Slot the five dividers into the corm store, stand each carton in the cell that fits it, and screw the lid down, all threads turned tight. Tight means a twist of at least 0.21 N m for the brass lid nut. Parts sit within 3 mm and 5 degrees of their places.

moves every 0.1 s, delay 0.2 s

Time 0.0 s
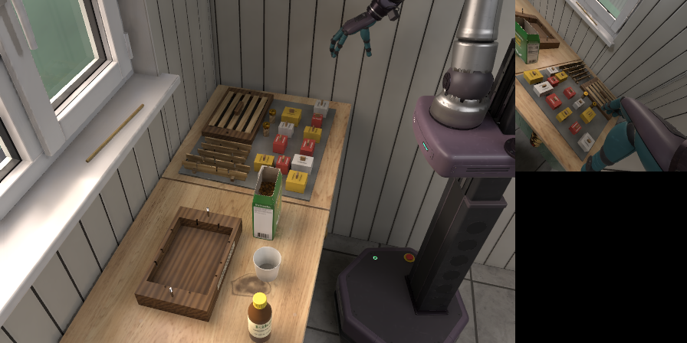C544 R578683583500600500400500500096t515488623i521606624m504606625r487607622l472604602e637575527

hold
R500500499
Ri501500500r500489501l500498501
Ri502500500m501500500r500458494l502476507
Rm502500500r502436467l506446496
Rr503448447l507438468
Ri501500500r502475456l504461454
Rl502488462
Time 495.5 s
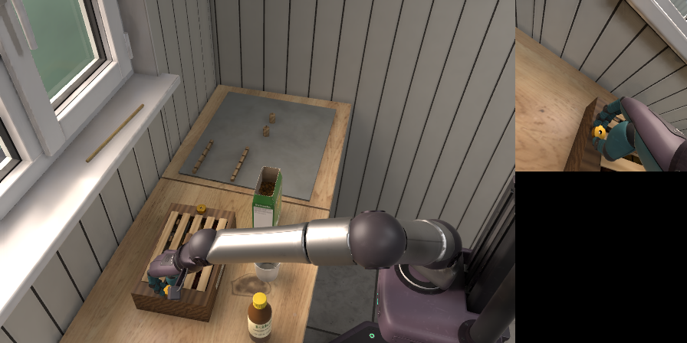C544 R444738395500600500407500536017t513530624i525559625m507565625r490543556l478542551e549650365

hold
hold
hold
R502499502500504500500
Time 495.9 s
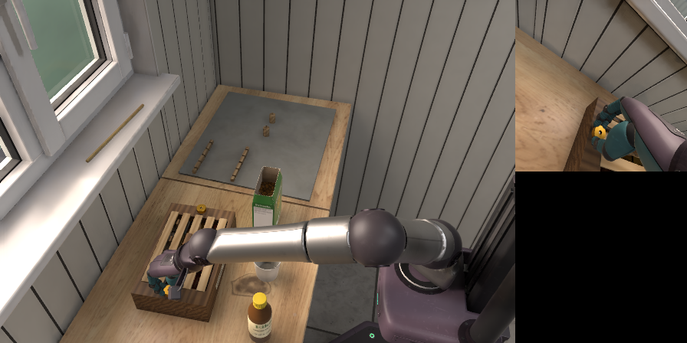C544 R443738395499600500406499534017t515530624i524559625m506565625r490543556l478542551e548650366

R502499502500508500500
R502499502500511500500
R502499502500512499500
R502499503500513499500
R502499503500513500500
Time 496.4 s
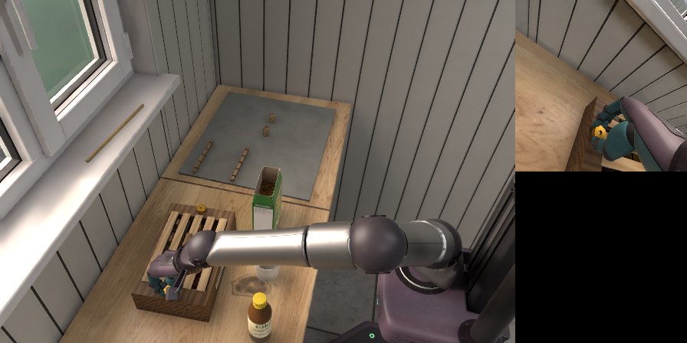C544 R443738395499600500408499540017t515530624i524559625m506565625r490543556l478542551e549652363

R503499503500511500500
R503499503500508500500
R503499504500506499500t509529488i498491496m499481490
R502499501500499500500
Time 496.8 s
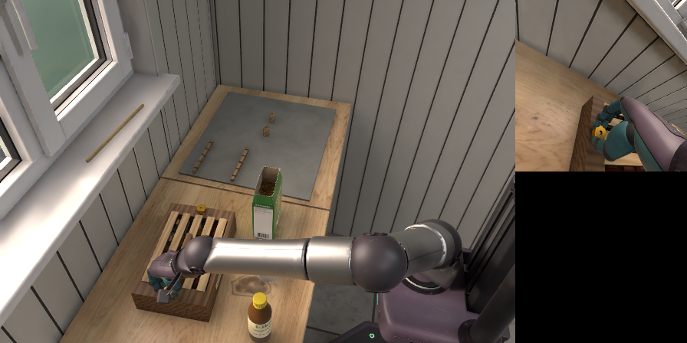C544 R443738395499600500414499551017t514530624i524559625m507565626r490543556l478542551e549656358

hold
hold
hold
hold
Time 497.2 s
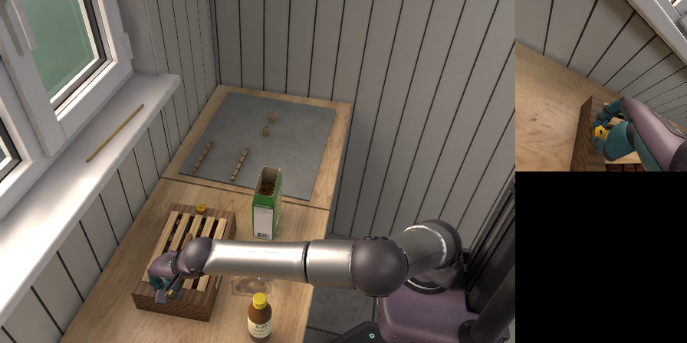C544 R443738395499600500415499552017t514530624i524559624m508565625r490543556l478542551e549657357

R501498501500503500500t510530487i497490496m497479490
R501498501500506500500t510532486i497489496m497478490
R501498501500509499500
R502498502500510500500
R502499502500510500500
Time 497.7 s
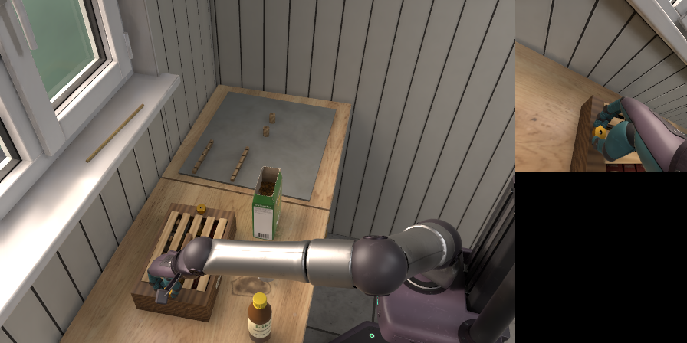C544 R443738395499600500415500553017t514530624i524559624m508565625r490543556l478542551e549657357

R502499502500510500500
R503499503500508499500t506528487m497477488
R505499503500506499500t494516492i498488495m498482492
R505498501500504500500t494512495i498487495
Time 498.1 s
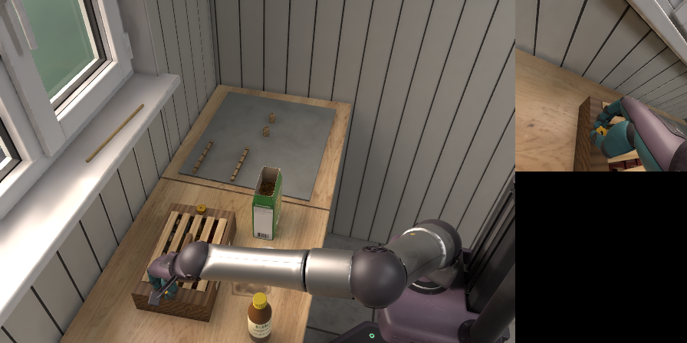C544 R443738394499600500421499562000t525546618i523555623m507563625r490543556l478542551e548661354

R504500497500503500500m502490497
R503501496500503500500
R502501496500503499500m499490495
R502502496499505499500
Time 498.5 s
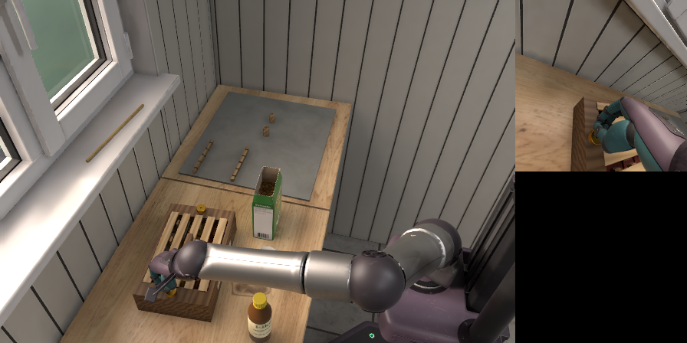C544 R443737396499600500425499567000t524552617i523558625m506555623r490543556l478542551e548663353

R502502496499506499500
R503502497499505500500
R502499501500500500500
hold
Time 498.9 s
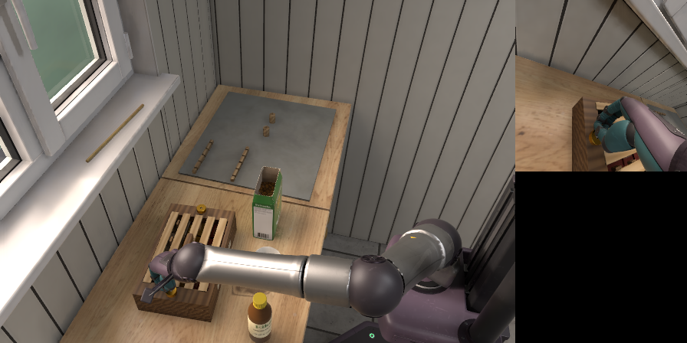C544 R443737396499600500429499571000t523552617i523558625m505555623r490543556l478542551e547665351

hold
hold
hold
hold
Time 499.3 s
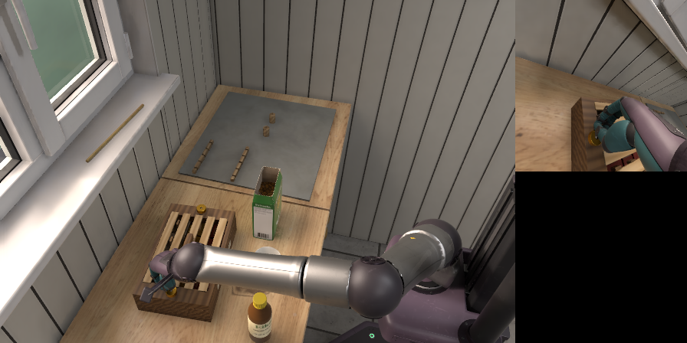C544 R443737397499600501429499571000t523552617i523558625m505553622r490543556l478542551e547665351

R502496498t496509495i498485494m500493496
R501493498t495499501i499492497m500499499r500499502l500499501
R501490498t493475506i501511500m501515502r500498506l501498506
R501487498t493466507i500516501m500525503r500498509l501498505
R502484500t495467505i502521501m502524503
R502477500t498491502i500504501m501504502r500499505l500500502
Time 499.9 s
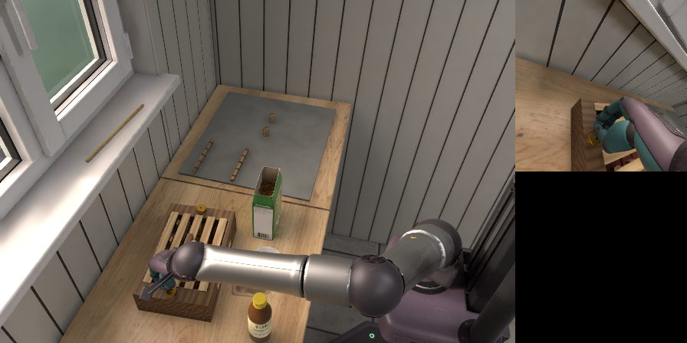C544 R443736396499600501429499571000t520547619i523558624m505555622r490542558l478541553e547664352

R506467499t499491500i500509500m501507500r500500502
R512458497t500498500i499502500m500502500l500500502
R522450495t500484500i499516500m500516500
R531446494t500497500i500502500m500502500l501500502
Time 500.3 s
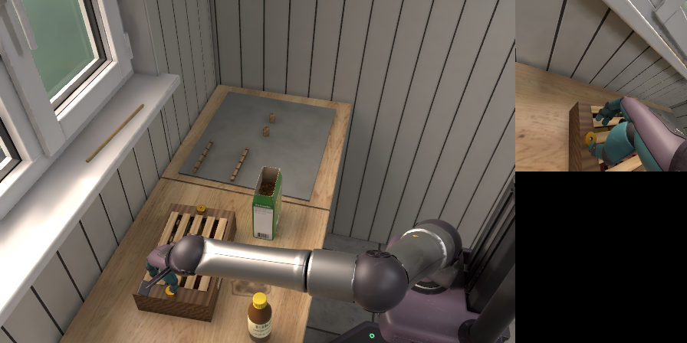C544 R443729396500600501429499571039t515520625i524574626m506574626r490540566l478540557e549661353

R536448494t500487500i500512500m500512500e537473497
R535454494t500495500i500504500m500504500e536477497
R530464495t500483500i500517500m500517500e529483498
R522474495t500483498i500515499m500518500
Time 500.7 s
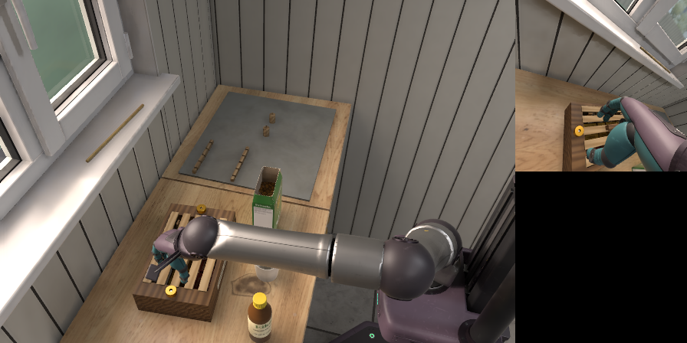C544 R452712394499600500429499570059t515510625i524584626m506584626r490541566l479539559e559652353

R513484498t500486498
Ri500506498
hold
hold
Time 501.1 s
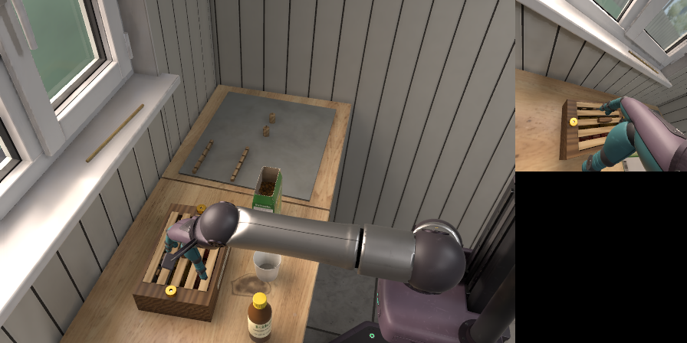C544 R460702392499600501429499571096t515490624i524603625m506605626r490541566l479540559e568647352

hold
hold
hold
hold
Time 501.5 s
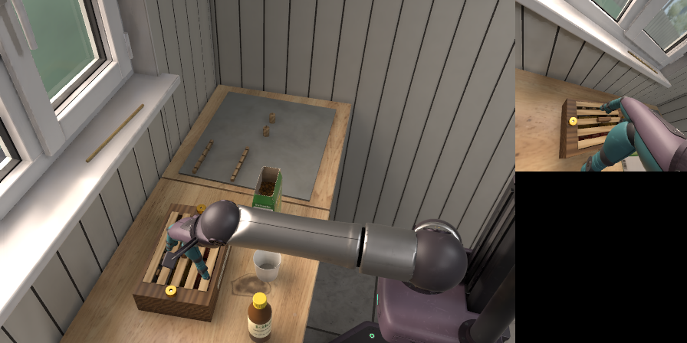C544 R460701392500600501429499571096t515488623i524603625m506606626r490541566l479540559e568647352

hold
hold
hold
hold
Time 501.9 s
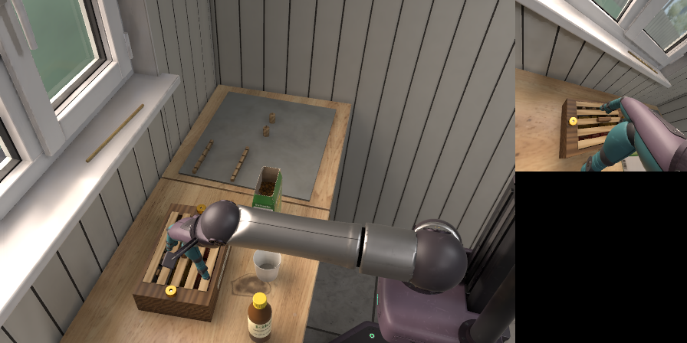C544 R460701392500600501429499571096t515488623i524603625m506606626r490541566l479540559e568647352

done
